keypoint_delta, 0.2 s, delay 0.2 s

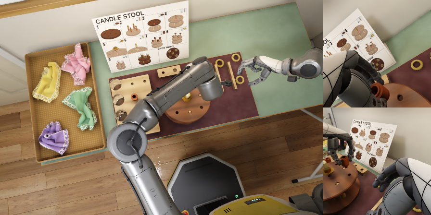R 367 885 290, -46 82 -35, -61 0 79, 48, tips 13 19 134, 25 83 136, 6 83 135, -11 44 71. L 143 906 293, -2 100 -4, 30 -4 -95, 25, tips 15 -27 134, 26 -67 135, 7 -69 135, -11 -47 60. Base. Camera 1087, 0 98 18, 100 0 0

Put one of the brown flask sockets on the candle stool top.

R500500500t500500500i500501500r500500500 L523513498495500515504499486t498490498i500502499m500508497r499501500 B500500500
